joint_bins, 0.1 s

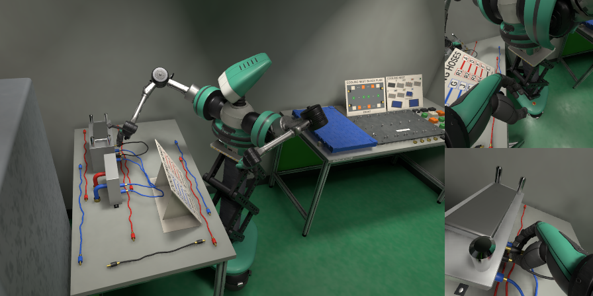R joints -41 126 12 99 -101 82 -16, 420 -532 984, 21 -22 -95, -58 -81 7, 13, tips 14 31 124, 24 58 125, 7 60 125, -10 43 56, -22 42 51. L joints -2 132 0 117 -20 88 94, 253 291 1143, -35 20 -92, 32 94 9, 29, tips 15 -25 124, 24 -69 125, 7 -68 125, -10 -40 66, -21 -39 60. Torso joints 321. Base. Camera 1307 917 2093, -65 -51 -56, -65 76 8

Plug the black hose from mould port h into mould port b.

128 128 128 128 128 128 128 0 128 128 128 128 128 128 128 128 128 128 128 128 128 128 128 128 128 128 128 128 128 128 78 128 128 128 128 128 128 128 128 128 128 128 128 128 128 128 128 128 128 128
